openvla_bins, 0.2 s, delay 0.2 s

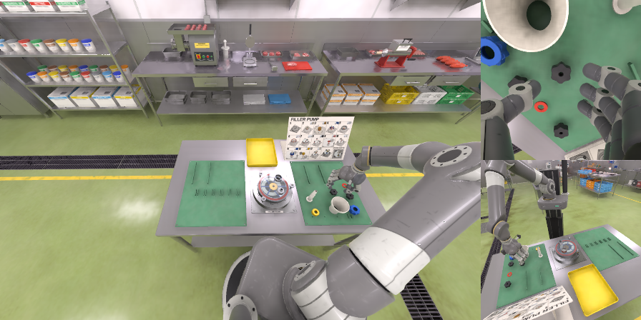R 564 151 912, 0 61 80, -79 -49 37, 55, tips 0 -41 176, 30 38 178, 0 38 178, -30 38 178. Base. Camera 911, 0 -60 -80

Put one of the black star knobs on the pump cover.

129 133 134 128 128 128 82 128 129 128 128 128 128 128 128 128 128 128 128 128 128 128
